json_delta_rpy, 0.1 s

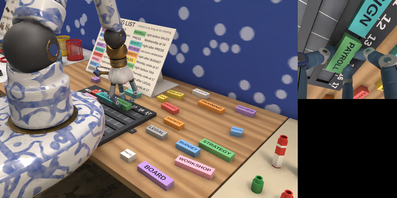R 434 130 40, 13 0 -99, 99 0 13, 32, tips 0 -30 147, 18 12 147, -18 11 147. Base. Camera -199 -583 514, 66 61 -44, 68 -73 1

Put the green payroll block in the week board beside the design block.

{"arm": {"position": {"x": 0.0, "y": 1.4, "z": -0.4}, "rotation": {"roll": 0.1, "pitch": -0.3, "yaw": 0.0}, "grip": 0.12}}
